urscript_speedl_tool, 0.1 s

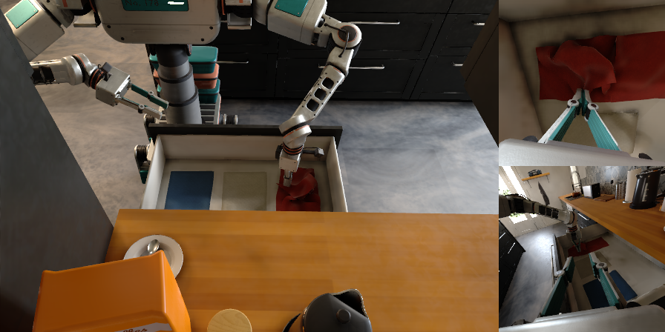R -274 756 848, 90 36 -25, -27 2 -96, 36. L 141 1046 787, 0 100 0, -31 0 -95, 1. Camera 1791, 0 77 63, 100 0 0

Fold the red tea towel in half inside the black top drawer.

speedl(in_tool([0.000, 0.000, 0.000, 0.00, 0.00, 0.00]), a=5) # right
rq_move(191) # right
speedl(in_tool([-0.001, -0.013, -0.036, 0.00, 0.00, 0.00]), a=5) # left
rq_move(254) # left
